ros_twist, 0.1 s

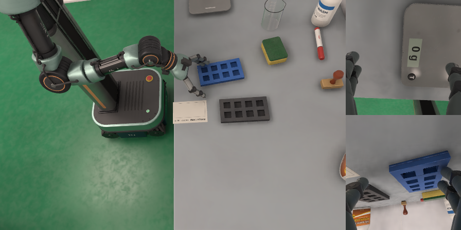R 507 -301 879, 65 1 -76, 9 99 9, 109, tips 0 -63 145, 12 64 146, -12 62 147. L 545 237 916, 0 0 -100, 0 -100 0, 126, tips 0 75 145, 12 -74 147, -12 -74 147. Camera 522 -800 1682, -14 41 -90, 99 0 -15

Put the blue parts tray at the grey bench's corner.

right_twist: {linear: {x: 0.122, y: 0.063, z: 0.038}, angular: {x: 0.00, y: 0.00, z: 0.20}}
right_gripper: {position: 0.109}
right_thumb: {thumb_x: 0.000, thumb_y: 0.000, thumb_z: 0.000}
right_index: {index_x: 0.000, index_y: 0.000, index_z: 0.000}
right_middle: {middle_x: 0.000, middle_y: 0.000, middle_z: 0.000}
left_twist: {linear: {x: 0.000, y: -0.001, z: 0.000}, angular: {x: 0.00, y: 0.00, z: 0.00}}
left_gripper: {position: 0.126}
left_thumb: {thumb_x: 0.000, thumb_y: 0.000, thumb_z: 0.000}
left_index: {index_x: 0.000, index_y: 0.000, index_z: 0.000}
left_middle: {middle_x: 0.000, middle_y: 0.000, middle_z: 0.000}
